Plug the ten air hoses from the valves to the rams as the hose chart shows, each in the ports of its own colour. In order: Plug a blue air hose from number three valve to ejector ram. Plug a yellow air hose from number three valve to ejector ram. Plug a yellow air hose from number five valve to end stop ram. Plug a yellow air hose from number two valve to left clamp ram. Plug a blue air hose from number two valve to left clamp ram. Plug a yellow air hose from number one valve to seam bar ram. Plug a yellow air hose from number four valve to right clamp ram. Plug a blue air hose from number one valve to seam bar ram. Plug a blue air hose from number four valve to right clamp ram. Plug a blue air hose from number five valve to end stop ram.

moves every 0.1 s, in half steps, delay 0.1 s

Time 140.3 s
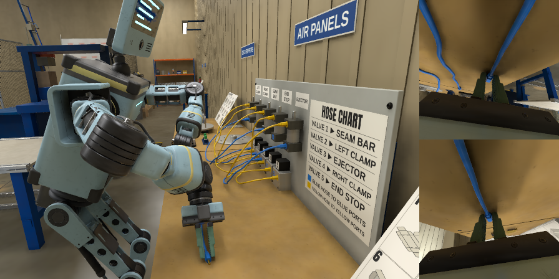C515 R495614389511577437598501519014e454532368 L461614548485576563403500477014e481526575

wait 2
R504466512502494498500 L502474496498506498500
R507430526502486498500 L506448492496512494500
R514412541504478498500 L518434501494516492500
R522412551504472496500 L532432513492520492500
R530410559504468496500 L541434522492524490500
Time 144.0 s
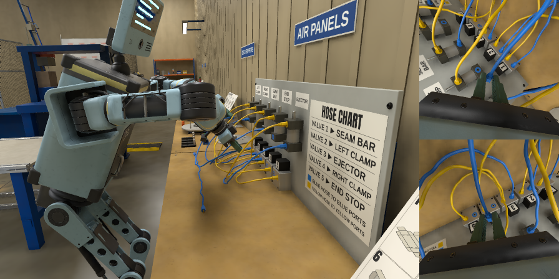C515 R534585508562574526491474596014e493524421 L530560582570557457487570571014e426517643

R561574532 L550524452498508496500
R543558536 L536518451e553490474
R523540531 L521508463
R511526522 L509504474
R505516516 L505504480
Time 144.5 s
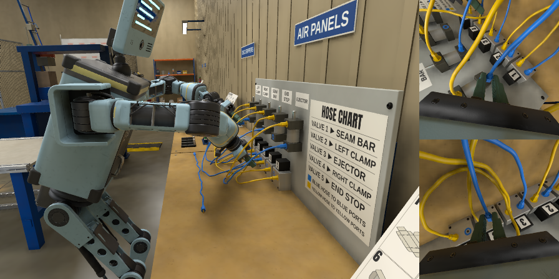C515 R545601517562574526491474596014e494534432 L540565572569554452493571570014e438516637

R504514510 L505506484
R504510506 L507506486
R502506502
hold
hold
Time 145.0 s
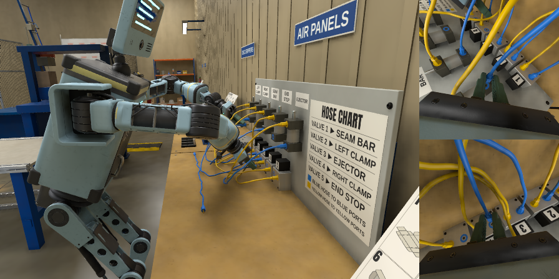C515 R546603519562574526491474596014e494535434 L541566569569554452493571570014e441516636

hold
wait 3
R514498501 L514498501
R526498503500498500500e502492512 L526498499
R532498503 L532500501500502500500
R530498501 L530500503500502498500
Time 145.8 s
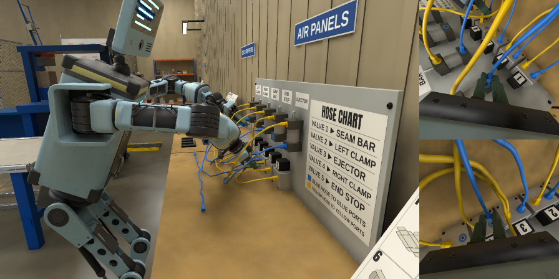C515 R550603519562574527490474596014e495534436 L545566569569555452493571570014e444517634

R522498501 L526500503
R518498501 L520498503
R516500501 L516498503
R514500503 L514498503
R510500502 L510498500
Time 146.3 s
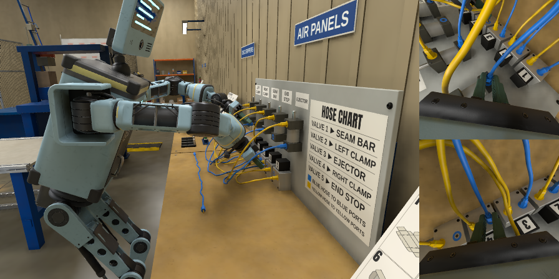C515 R555603519561574527490474596014e495534438 L550566570568554451494571571014e447519632

hold
hold
hold
R510498502500498498500 L510498500
R518498503 L516498501
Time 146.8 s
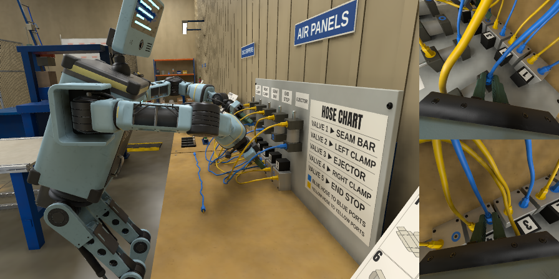C515 R556603519561575526490474596014e495534439 L551566570569554452494571571014e447519632

R520498503 L520500501
R520496503 L522500501
R522496503 L524500501
R524496503 L522502501
L520500503
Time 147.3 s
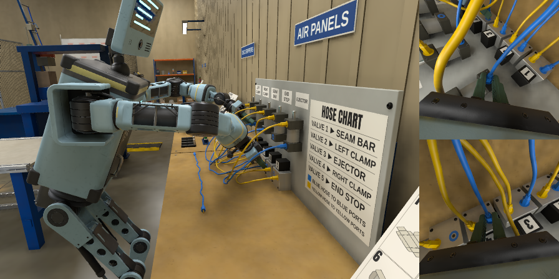C515 R558603519560575526490475596014e495535440 L553566570568555451494570571014e449521631

hold
hold
R508496502 L508500500
R500496500 L498500500e494488504
R498496500 L496500498e496488502
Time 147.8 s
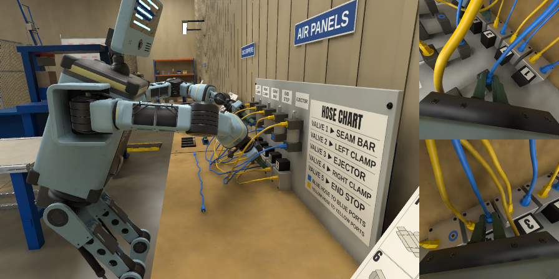C515 R558603519561575526490474596014e495535439 L553566570568555451494571571014e448520631

Le496494502
hold
hold
R500498500500500498515 L500500500500500500514
R500498500500500498511 L500500500500500500511
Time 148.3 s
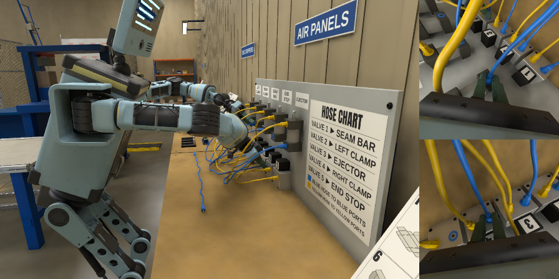C515 R558603520561574527489474596017e495535439 L553566570569554452494571570016e448519631

R498498498 L500498502
R494496496 L496494506
R483480485500504500500 L483486513500498502500
R467466469500508502500 L471478523502494504500
R454458444500508502500 L459470528506486506500
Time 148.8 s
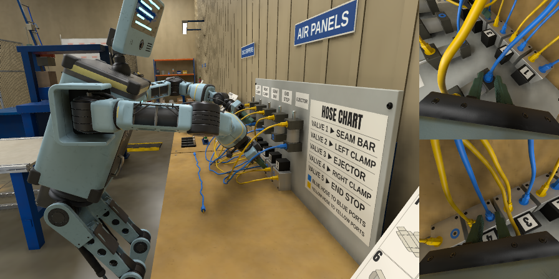C515 R556600517562574526491474596025e495532434 L551564572569555452493571571025e445517633

R445458428 L455468528508480508500
R436446440 L463476519510476512500e476456505
R427432465 L474488509511472514500e496460492
R425420485 L480492503512472512500e502468490
R424416491498502500500 L480492505510472512500e506474488
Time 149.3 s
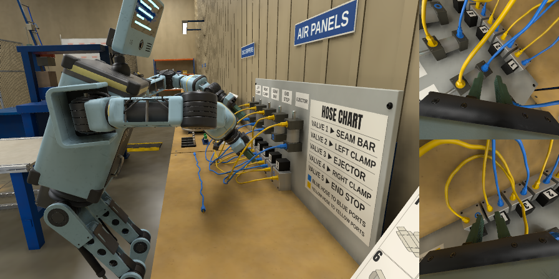C515 R539585504563574524494474596025e492520417 L541558577571565472471563572025e439506634

R424414491498504502500 L478490505510470512500
R422420491498508502500e488438494 L474492503511470514500
R412442491496520504500 L470494503512472512500
R402468490494530506500 L462498503512472512500e510488488
R400488488494536506500 L456502502510472512500e510494490
